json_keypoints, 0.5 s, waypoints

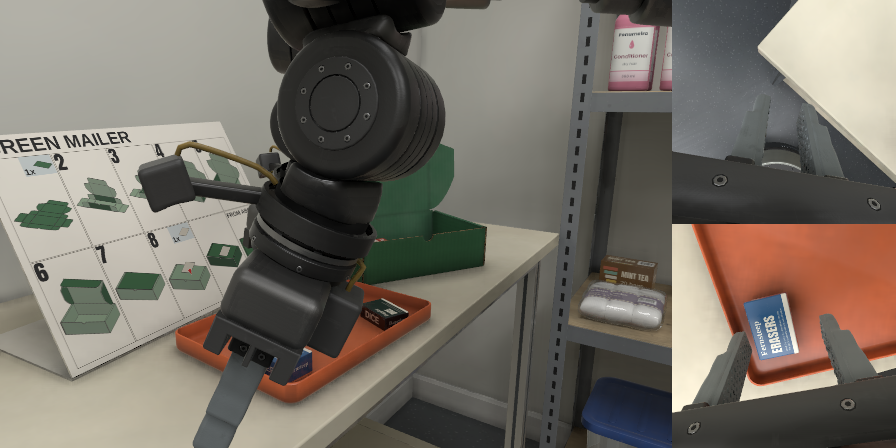R 543 -31 83, 22 -12 -97, -44 -90 1, 58. L 482 227 110, 42 8 -91, 19 -98 0, 24. Base. Camera 326 493 308, 28 -93 -23, -96 -29 -1
{"right": {"points": [516.6, -16.9, 199.6, 560.3, 4.1, 83.1, 525.9, -66.3, 83.9]}, "left": {"points": [431.6, 218.1, 219.0, 485.7, 205.8, 110.3, 477.5, 249.2, 110.3]}, "base": [0.0, 0.0, 0.000]}

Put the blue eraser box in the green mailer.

{"right": {"points": [517.5, -6.0, 196.1, 561.7, 16.9, 80.1, 528.6, -54.1, 79.8]}, "left": {"points": [431.3, 217.4, 219.3, 485.4, 205.0, 110.7, 477.3, 248.4, 110.6]}}
